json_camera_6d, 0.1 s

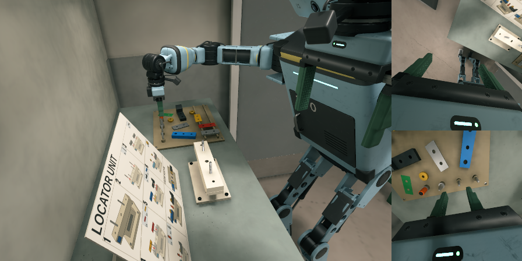R -152 -86 996, 5 85 52, 18 51 -84, 44. L 203 -19 338, 6 86 51, -36 -46 81, 110. Base. Camera 1407, -5 -86 -51
{"right": {"position": [-0.152, -0.086, 0.996], "rotation": [0.983, -0.136, 0.123, 0.175, 0.507, -0.844], "gripper": 0.044}, "left": {"position": [0.203, -0.019, 0.338], "rotation": [-0.931, 0.233, -0.282, -0.361, -0.462, 0.810], "gripper": 0.110}, "base": [0.000, 0.000, 0.000]}

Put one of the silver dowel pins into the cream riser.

{"right": {"position": [-0.156, -0.056, 1.008], "rotation": [0.983, -0.139, 0.121, 0.175, 0.506, -0.844], "gripper": 0.024}, "left": {"position": [0.203, -0.019, 0.338], "rotation": [-0.931, 0.233, -0.282, -0.361, -0.463, 0.810], "gripper": 0.110}, "base": [0.000, 0.000, 0.000]}
